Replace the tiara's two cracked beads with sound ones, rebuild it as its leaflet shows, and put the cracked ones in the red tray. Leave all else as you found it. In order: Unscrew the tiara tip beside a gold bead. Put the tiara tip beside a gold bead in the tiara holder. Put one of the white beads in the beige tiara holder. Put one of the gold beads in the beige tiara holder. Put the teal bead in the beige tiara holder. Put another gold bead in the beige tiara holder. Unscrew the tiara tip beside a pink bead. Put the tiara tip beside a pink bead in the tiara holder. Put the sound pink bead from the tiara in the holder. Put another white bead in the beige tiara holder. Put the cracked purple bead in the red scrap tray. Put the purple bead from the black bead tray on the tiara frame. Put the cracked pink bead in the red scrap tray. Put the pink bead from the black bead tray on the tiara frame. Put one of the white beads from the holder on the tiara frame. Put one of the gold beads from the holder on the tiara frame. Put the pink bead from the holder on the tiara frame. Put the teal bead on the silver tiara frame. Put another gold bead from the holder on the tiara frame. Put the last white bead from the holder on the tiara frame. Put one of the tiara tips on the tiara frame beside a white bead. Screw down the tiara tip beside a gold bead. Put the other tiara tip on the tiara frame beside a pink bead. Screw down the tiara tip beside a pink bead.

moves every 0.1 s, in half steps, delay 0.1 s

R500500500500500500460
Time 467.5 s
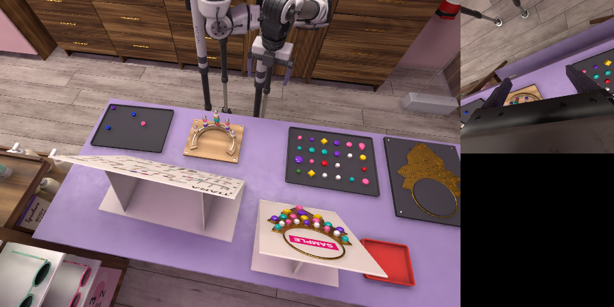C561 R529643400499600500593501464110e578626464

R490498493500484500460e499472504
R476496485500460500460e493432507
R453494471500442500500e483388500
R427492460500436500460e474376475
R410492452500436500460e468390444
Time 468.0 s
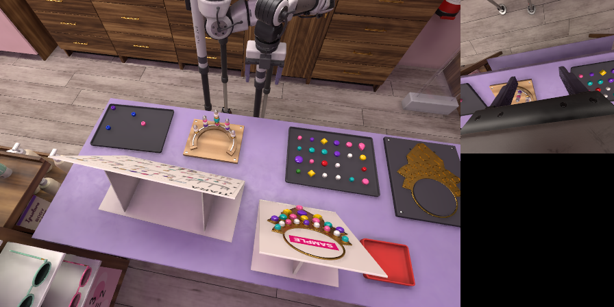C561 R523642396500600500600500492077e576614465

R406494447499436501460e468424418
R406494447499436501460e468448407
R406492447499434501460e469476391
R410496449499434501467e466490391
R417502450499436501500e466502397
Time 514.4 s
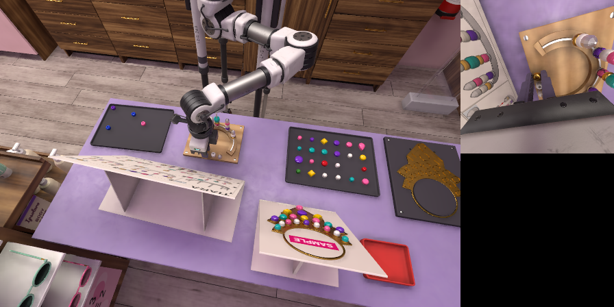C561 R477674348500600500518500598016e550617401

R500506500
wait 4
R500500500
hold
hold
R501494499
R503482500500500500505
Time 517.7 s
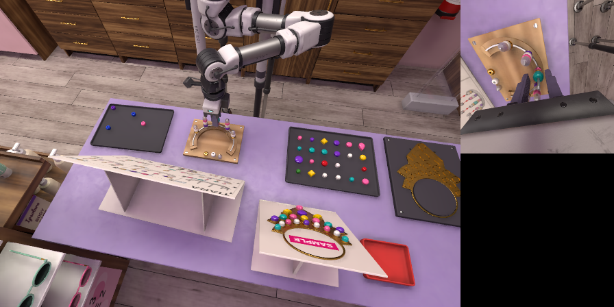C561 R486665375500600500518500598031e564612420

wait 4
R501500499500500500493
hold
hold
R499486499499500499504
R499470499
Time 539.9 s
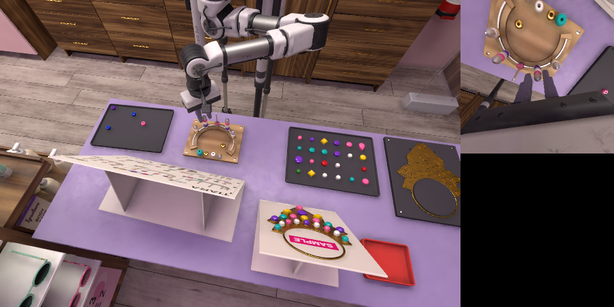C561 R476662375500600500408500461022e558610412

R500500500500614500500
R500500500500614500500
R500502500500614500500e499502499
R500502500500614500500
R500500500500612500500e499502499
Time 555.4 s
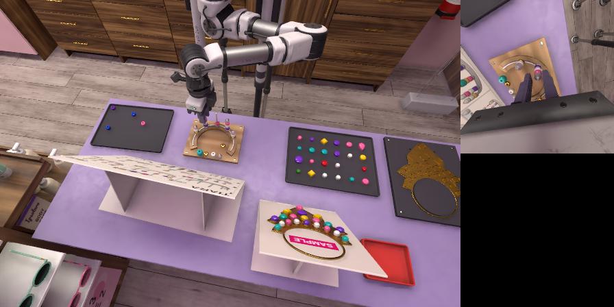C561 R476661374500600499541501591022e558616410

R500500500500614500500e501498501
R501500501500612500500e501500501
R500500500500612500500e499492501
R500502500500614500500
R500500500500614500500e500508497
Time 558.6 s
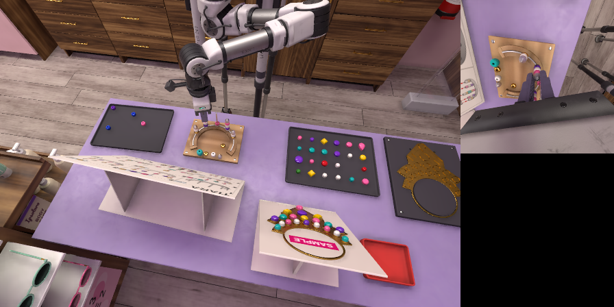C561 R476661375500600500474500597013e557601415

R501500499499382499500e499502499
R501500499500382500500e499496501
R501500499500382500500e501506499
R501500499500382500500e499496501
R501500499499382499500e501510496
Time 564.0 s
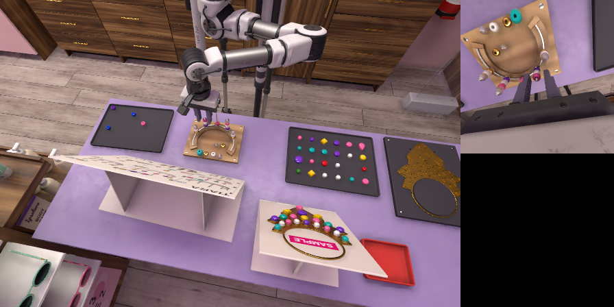C561 R475664375501600500404500528026e558617410

hold
R501500499500500500484
R503502497
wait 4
R500500500500500500494
hold
hold
R500488500
R500476500
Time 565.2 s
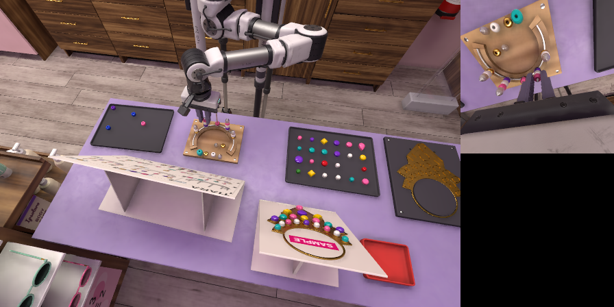C561 R476665375501600500404500528015e558617410

R499464501
R499462499500506500500
R503470483500532500500e493470501
R507488467500560500500e491480497
R511514449500576500500
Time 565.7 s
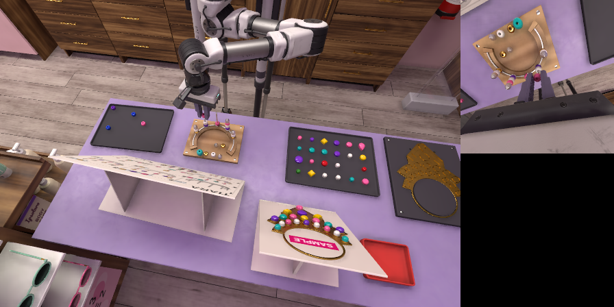C561 R476657373501600500409500541015e557613410

R512540439500580500500
R511562440500580500500
R507570453499580499500
R504564470497582500500
R503552483499576501500
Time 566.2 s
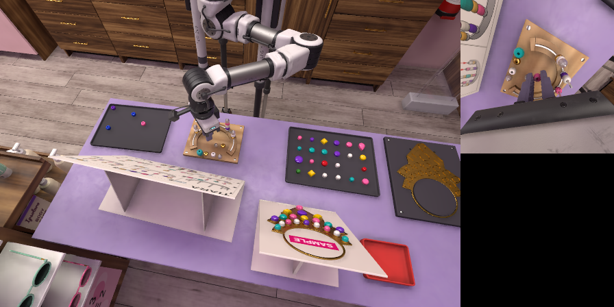C561 R478669359501600500457500590015e555621405

R504536493500550500500
R503522497500520500515
R500510500500504500511
R500504500
hold
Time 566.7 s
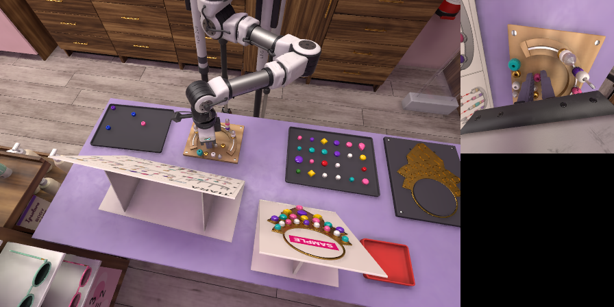C561 R479676358500600500485500599016e555627405

hold
hold
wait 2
R500488500
R500472503500502500500
R499446513500512500500
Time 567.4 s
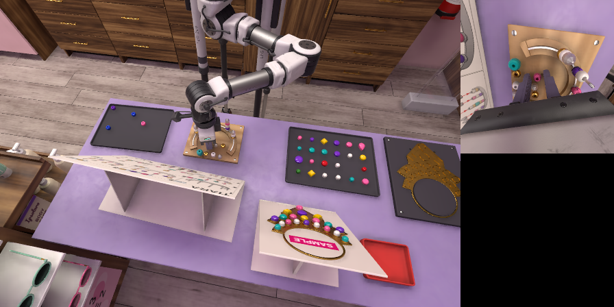C561 R479675358500600500485500599026e555627405

R496426530500524500500e503446511
R491424550499530499500e507430521
R487440565500532500500
R485470567500532500500
R489500557501530501500
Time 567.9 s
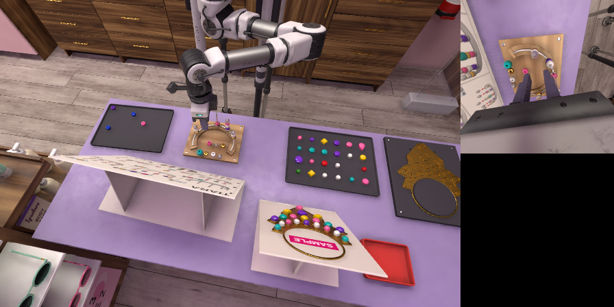C561 R477659369500600499507501600026e556615408

R495532534501518501500
R500552514
R501548501501502499500
R500532500
R499512499500500500500
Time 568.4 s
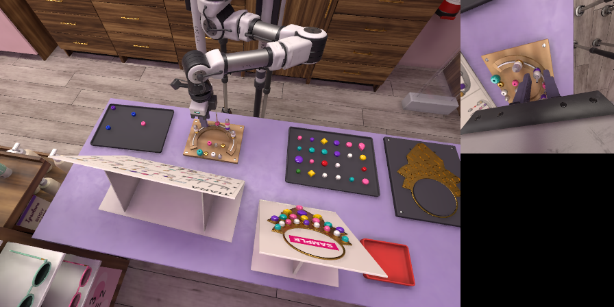C561 R476667375500600500519500598026e559619410

hold
R500500500
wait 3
R500502500500500500484
hold
R500502500
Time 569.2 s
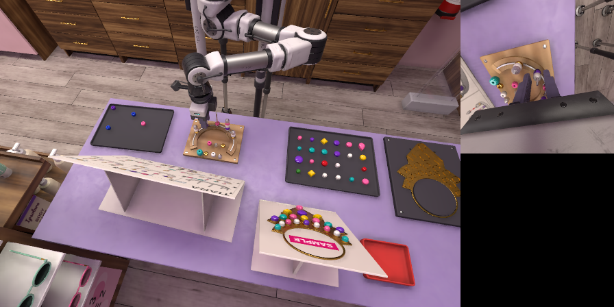C561 R476668375500600499519501598026e559620410

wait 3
R500500500500500500494
hold
hold
R500482500
R497464500
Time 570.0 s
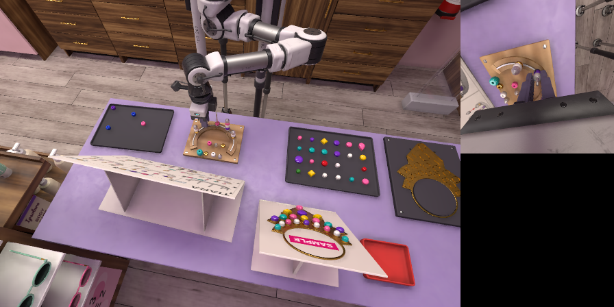C561 R476668375500600499519501598015e559620410

R497448500
R496448496
R494466475
R491496452
R489538436
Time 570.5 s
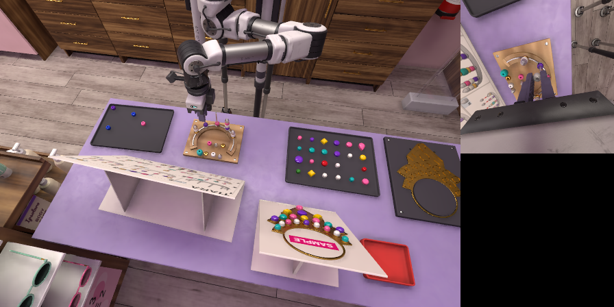C561 R475658372500600499519501598014e557615409

R491568432
R492576448
R495568470
R498548487
R500528497500500500514
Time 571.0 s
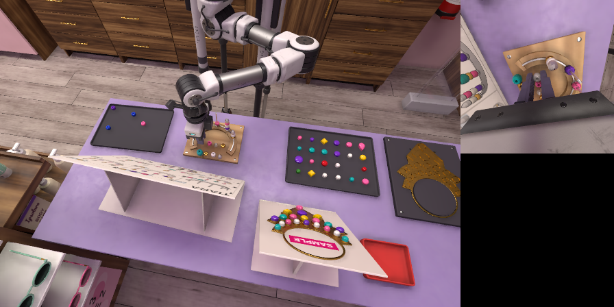C561 R473673359500600500518500598014e552621402

R500512500500500500511
R501506501
hold
hold
hold
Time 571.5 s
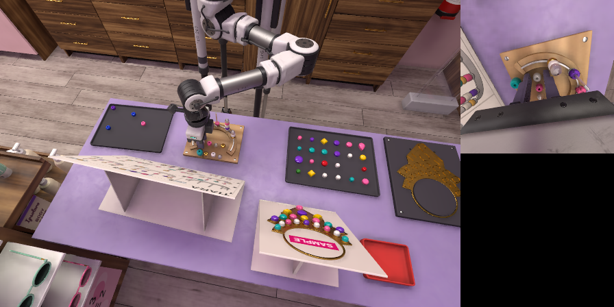C561 R473676359500600500518500598025e552623402

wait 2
R501488499
R503472500
R503446511
R505430527
R509428551
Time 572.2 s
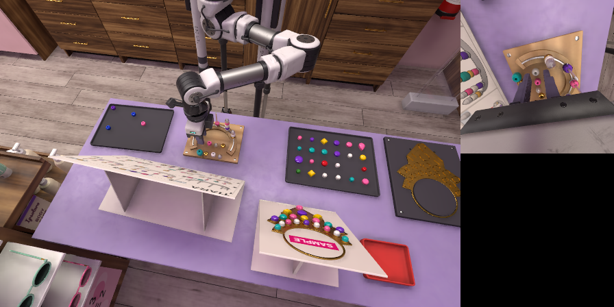C561 R474668361500600500519500598025e553620403

R514442569
R513470566
R509498551
R502532527
R497554509
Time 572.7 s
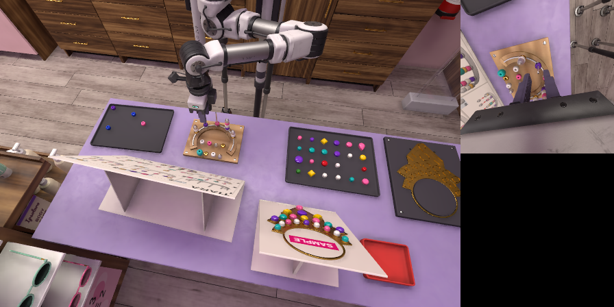C561 R476660375500600499519501598025e558615410

R499556499
R499544499
R500528500
R500518500
hold
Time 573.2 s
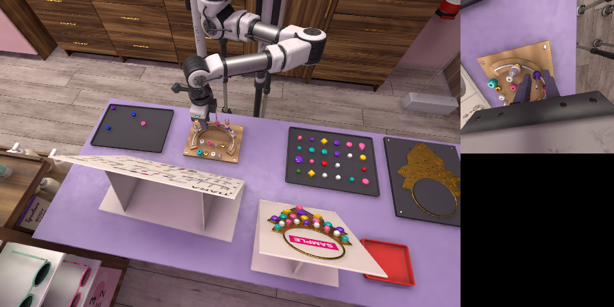C561 R476671375500600500518500598025e559620410

hold
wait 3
R499502499500500500485
R500502497
R500502497
hold
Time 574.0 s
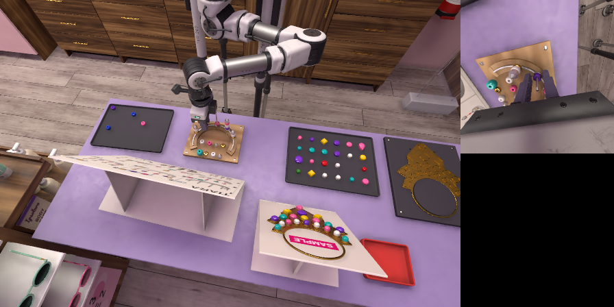C561 R476672375500600500519500598016e559621410

hold
R499500499500500500494
hold
hold
R500484500
R500468500
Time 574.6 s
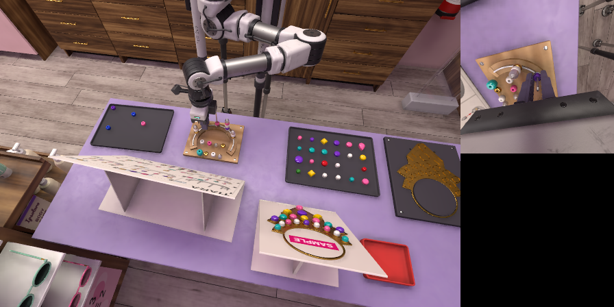C561 R476672375500600500519500598015e558621409

R501456499
R501452499
R501450499
R499448499
R500436500e493444510
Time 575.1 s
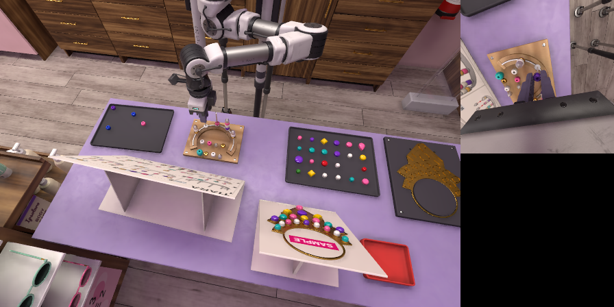C561 R476660374500600500519500598015e558616410

R500428500e493432516
R501448501
R500478500
R500500500500500500500
hold
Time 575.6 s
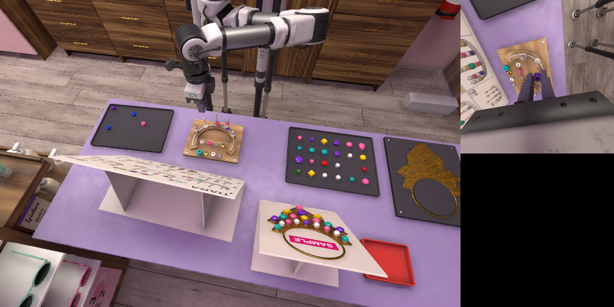C561 R476648374500600500518500598015e557605412

hold
R500500500 B501503501
B502508503
B504515506
B506521508
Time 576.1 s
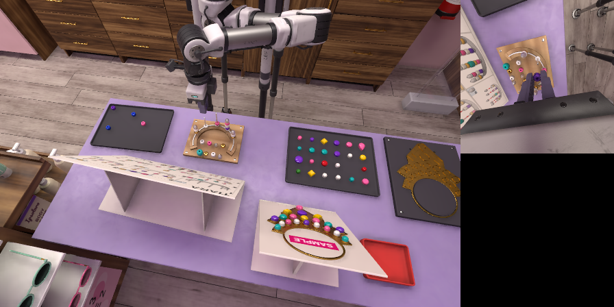C561 R478648373500600499518501598015e558605411

B508527511
B509531512
B510535514
B511539515
B512542517
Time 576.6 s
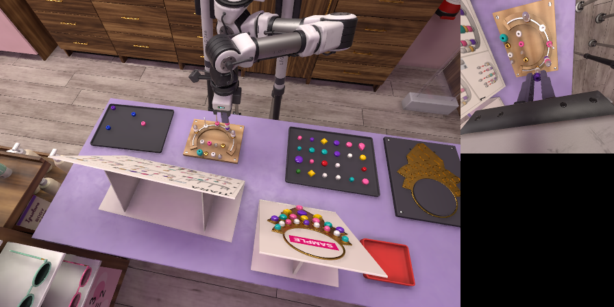C561 R497648363500600499514500599015e573605405

B512544518
B513545518
B513545517
B512544517
B511542517
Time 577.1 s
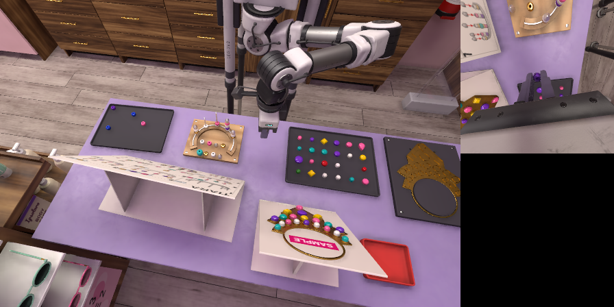C561 R526649348500600500508500600015e599605395

B511539516
B511535514
B509531513
B508527511
B506522509
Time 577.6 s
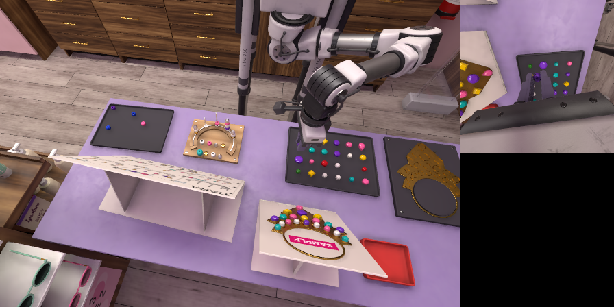C561 R550649338500600500502500600015e622605388

B505516506
B503509503
hold
hold
hold
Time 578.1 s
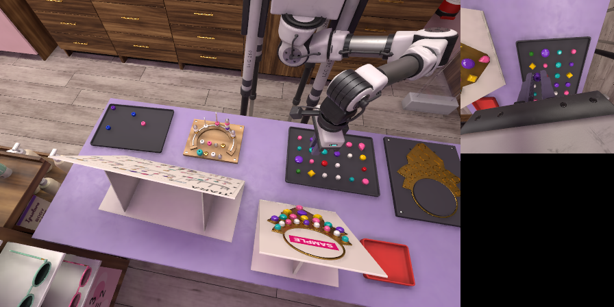C561 R558649335500600500501500600015e631605386

hold
hold
R511504480500510500500
R524506459500522500500
R542508432500528500500
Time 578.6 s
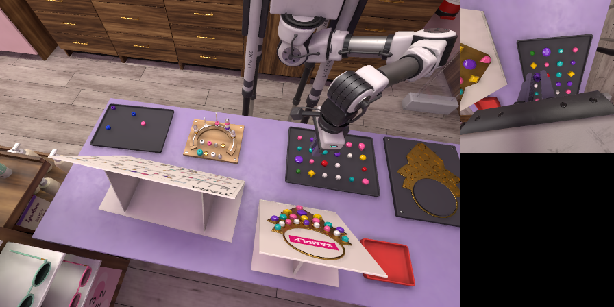C561 R559649333500600499506501600015e630606386

R553510415500528500500e493504485
R558508406500528500500e487486485
R561504403499526499500
R562504399499526499500
R565506396499528499500
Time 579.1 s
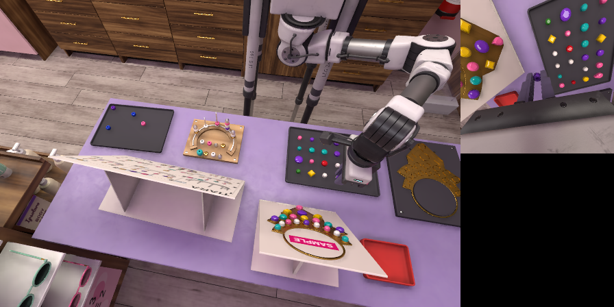C561 R573651311500600500529500596015e628607381

R570506397499528499500
R570504400497528500500
R567506400497528500500
R564508400499528499500
R561522400499528499500
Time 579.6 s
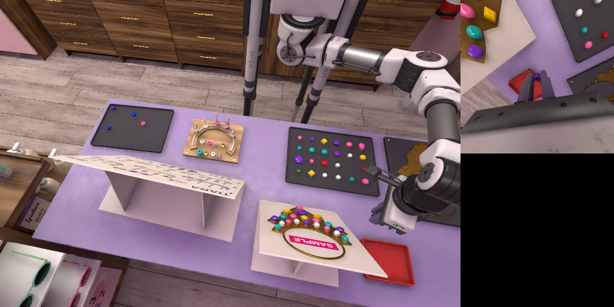C561 R590652285499600500552500585015e621611369

R557538405499528499500
R546560425497526497500
R528570449497526497500
R514560472497528500500
R506538489497526500500
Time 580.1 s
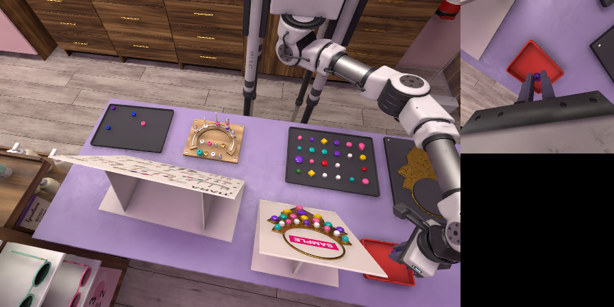C561 R601665266500600500571500571015e609617356

R501518499499516499500
R500506500
R499500499500502500500
hold
hold
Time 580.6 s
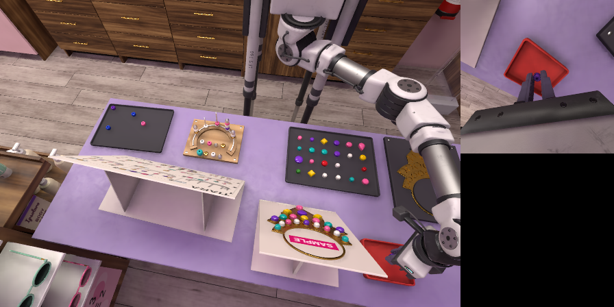C561 R601668265500600499578500563015e609620355

hold
R501524501
R501546501
R501550501
R500534500500500500514
R500518500500500500511
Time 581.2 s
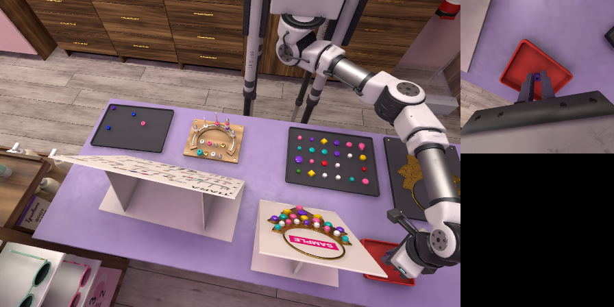C561 R601675266500600500578500563015e610623356

R499510501
hold
hold
hold
hold
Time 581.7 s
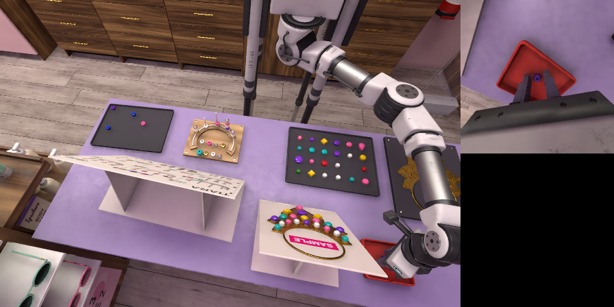C561 R601678266500600500578500563026e610625356

hold
R501476501
R501452504
R499424518500504500500
R493414538500508500500
R481426568500508500500
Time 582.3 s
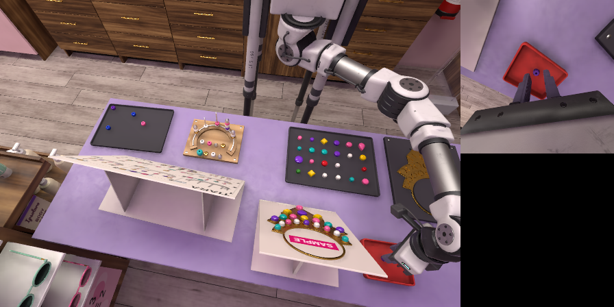C561 R601667268500600500579500562026e611620357

R466454592500508500500
R449478601501510501500
R435490598501510501500
R425494591501510501500
R418492584501510501500
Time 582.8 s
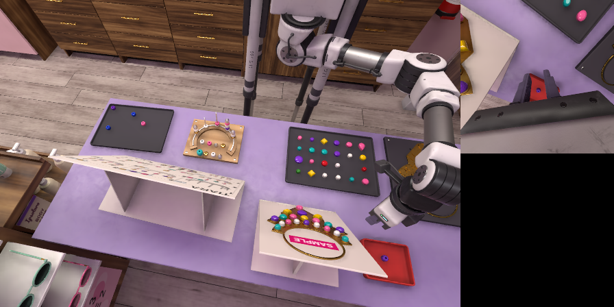C561 R589658291500600499584500555026e624614372

R409494576501510501500
R402498569501510501500
R396502563501510501500
R392502559501510501500
R390498555501510501500
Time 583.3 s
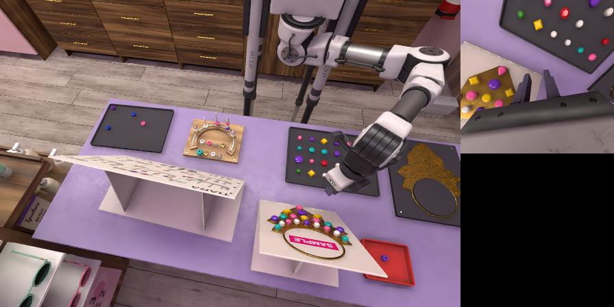C561 R566657309500600499588500547026e626612376

R390498555501510501500
R390498555501510501500
R389498556501510501500
R390498558501510501500
R393500561501510501500
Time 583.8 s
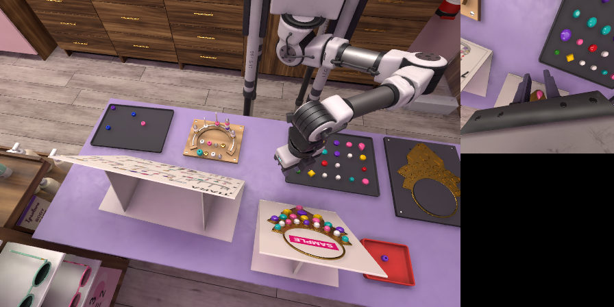C561 R538656323500600499592500540026e618609367

R390498558500510500500
R386496554500510500500
R387498552501510501500
R392500554501508501500
R395498554500508500500
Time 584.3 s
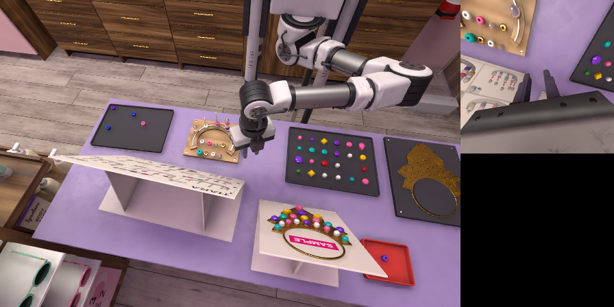C561 R510656338500600500595500532026e600605353

R393498555499510501500
R392498556500510503500
R392498556501510501500
R390496555501510501500
R390496552500510500500
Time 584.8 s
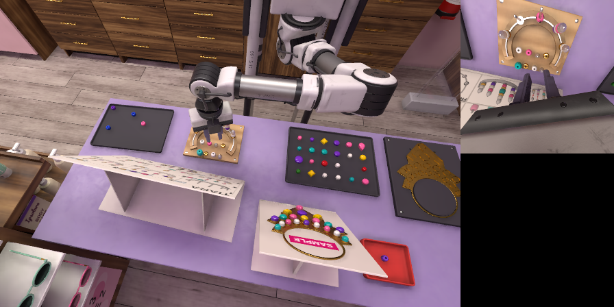C561 R482656352500600500597500524026e575600343

R395496551500510500500
R397496551499510501500
R397498551500510503500
R393498552500510503500
R393500555500510500500
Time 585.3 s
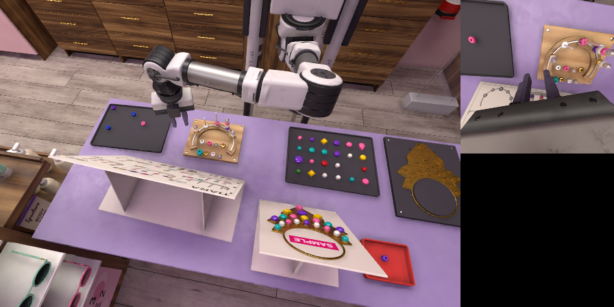C561 R455655365500600500599500515026e545598342

R392498556500510500500
R395496554500510500500
R396496552500510503500
R397500554500510503500
R396500555499510501500
